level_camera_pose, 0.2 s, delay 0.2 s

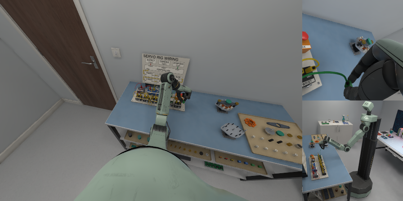R 256 610 519, 18 95 -25, 94 -9 32, 1, tips 19 42 148, 21 71 150, 8 54 76, -14 52 67. Base. Head -8 50. Camera 778, 0 76 65, 100 0 0
R564652380518595475594491532001t500500500i500500500m500500500r500500500 B500500500 E500500

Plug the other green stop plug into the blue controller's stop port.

R551648402502598519599495515000t503519494i503481493m500499500 E501500
